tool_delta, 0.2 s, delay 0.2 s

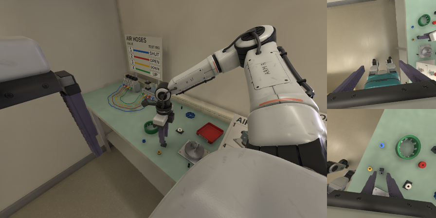R 1 477 428, 0 100 0, 37 0 93, 36. L -163 176 81, 0 100 0, 64 0 77, 128. Base. Head -50 35. Camera 540, 0 57 82, 100 0 0

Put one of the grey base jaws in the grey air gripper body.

R500500506500500500500 L500500500 B500500500
